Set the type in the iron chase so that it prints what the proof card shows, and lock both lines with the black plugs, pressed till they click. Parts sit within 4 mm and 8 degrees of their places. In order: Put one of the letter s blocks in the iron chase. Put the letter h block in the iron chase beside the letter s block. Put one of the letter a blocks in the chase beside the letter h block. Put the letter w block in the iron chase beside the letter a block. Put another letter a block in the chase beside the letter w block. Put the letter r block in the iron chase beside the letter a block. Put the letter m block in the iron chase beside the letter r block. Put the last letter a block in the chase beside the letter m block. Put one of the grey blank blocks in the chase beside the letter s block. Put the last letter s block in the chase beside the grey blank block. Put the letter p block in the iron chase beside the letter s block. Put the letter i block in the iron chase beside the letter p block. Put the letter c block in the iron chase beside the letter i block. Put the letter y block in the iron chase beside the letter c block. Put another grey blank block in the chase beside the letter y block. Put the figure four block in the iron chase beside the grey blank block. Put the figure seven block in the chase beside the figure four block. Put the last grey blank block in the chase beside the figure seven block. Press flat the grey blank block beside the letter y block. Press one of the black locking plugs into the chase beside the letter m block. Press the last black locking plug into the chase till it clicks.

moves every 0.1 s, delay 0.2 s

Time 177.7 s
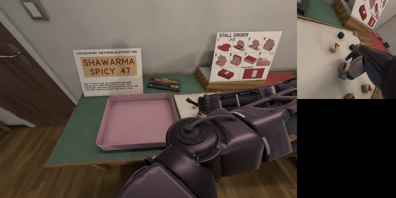C549 R579622329500600500578500563027t513512605i512566606m505537562r492534555l482533549e598531284 E451549

hold
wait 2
Rt500505500i500495500l501499501
hold
Rt500505500i500494500
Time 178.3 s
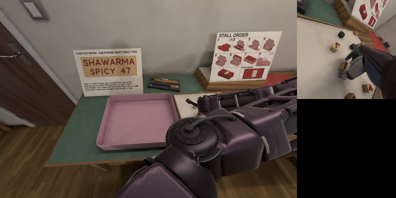C549 R579622329500600500578500563027t513512605i512566606m505537562r492534555l482533549e598531284 E451549

Rt500504500i500493500
Rt500504500i500493500
Rt500504500i500493500
Rt499502500
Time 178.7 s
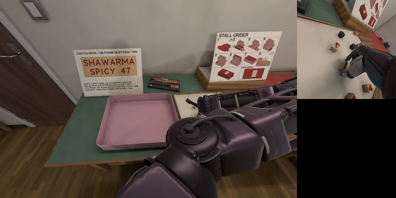C549 R579622329500600500578500563017t513518605i513559606m505537562r492534555l482532550e598531284 E451549

Rt500507499i501492498l500500499
Rt501514496i502486495m500500497r500500498l500500498
Rt502519494i503481493
R499497500t502519494i503483494r500500497l501500498
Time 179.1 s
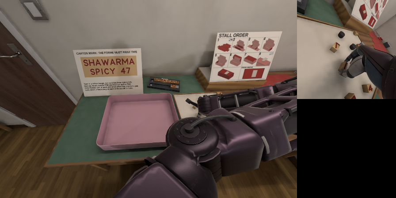C549 R579622329500600500578500563015t512519605i512555606m505537562r492534555l482533550e598531284 E451549

R500486500t502520495i503482494m500500497l501500498
R500475500r500500498
R498473501500499500500m500500497r500500498l500500498
R494480505500498500500
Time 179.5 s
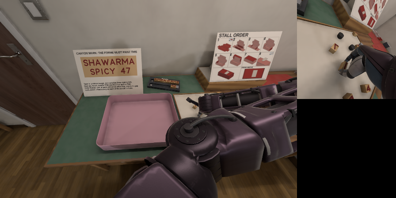C549 R580618329500600500578500563013t513520604i513555605m505537558r492534552l483533547e598527281 E451549

R488489516501495499500m500500498r500500498l500500498
R482495527502492498500
R475498540503487497500m500500498r500500498l500501498
R470498550504484496500
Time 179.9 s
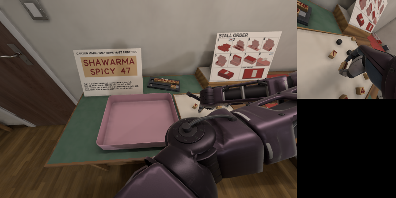C549 R577612334501600501575499566013t513520605i512555605m505537556r492533550l482533545e597524281 E451549

R464497558505482495500
R460495562506480496500m500501498r500501499l500501499
R458491564506479497500
R459489564507479497500
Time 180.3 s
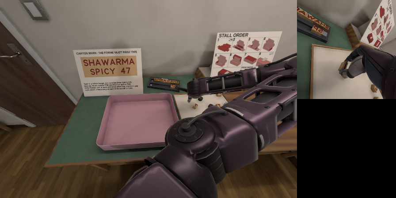C549 R565611354505600506559492581013t513520605i512555605m505537554r492533549l482534544e594529296 E451549

R463498560507481497500
R467511554507483498500r499501499l500501499
R473516544505486499500
R479514534504489499500
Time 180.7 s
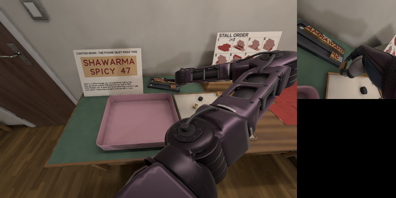C549 R549611381506598517532482593014t513520605i512555605m505538552r492534548l482535543e585540313 E451549

R486509522504493499500
R491505513503496499500
R496502506501498500500
hold
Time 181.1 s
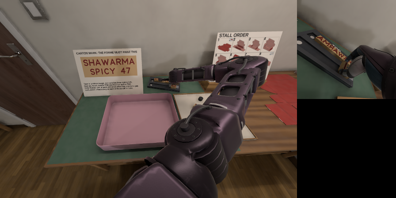C549 R542615391505598521522478595014t513520605i512555605m505538552r491535547l482535542e581545319 E451549

hold
R500500499501500500500
hold
hold
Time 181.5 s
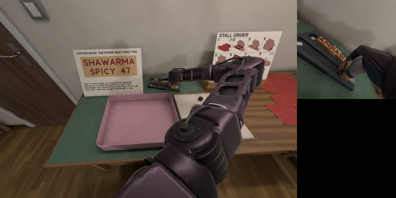C549 R542615392504598522521478595014t513520605i512555605m505538552r491535547l482535542e580546320 E451549

hold
R500506500
R499512501
R499513502
R499508501
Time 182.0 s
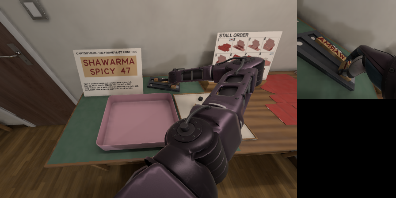C549 R542616392504597522520477595014t513520605i512555605m505538552r491535547l482535542e580546320 E451549

R499504498
R499502496499500500500
R499501497496500500500
R499501500493500501500
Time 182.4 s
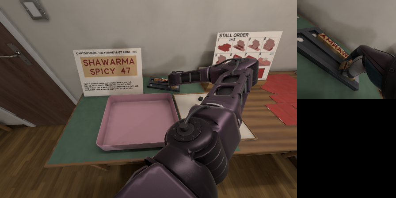C549 R542620392504597522521477595014t513520605i512555605m505538552r491535547l482535542e579547321 E451549

R499501502491500502500
R500501502490500502500
R500501503489500502500
R501501504489500502500
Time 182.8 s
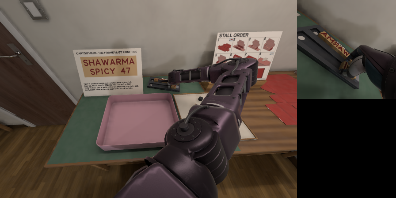C549 R542621392503599514521485597013t513521605i512556606m505538552r491535547l482535542e579547322 E451549

R503501502493500502500
R505501500
hold
R502500499
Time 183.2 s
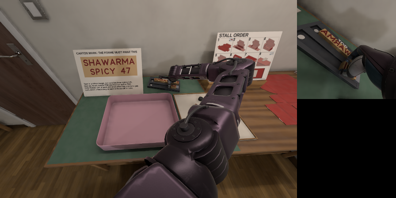C549 R542622393500600500521500598014t513520605i512555606m505538552r491535547l482535542e577548323 E451549

hold
hold
R500499500t500514496i502485495r500501500
Rt500505499i501495499
Rt500499500i500501500r500499500
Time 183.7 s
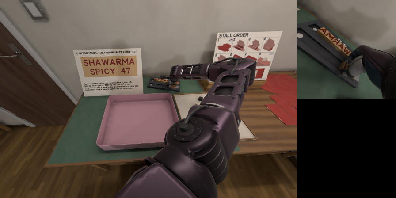C549 R544622393500600500521500598014t513520605i512555606m505538552r491535547l482535542e578548322 E451549

R500499500t500497500i500504500r500499500
R500498499t500496500i500505500
R500496499t500491500i500511500m500499504r500500503l500499503
R499485499499500500500t500493500i500508500m500498506r500499503
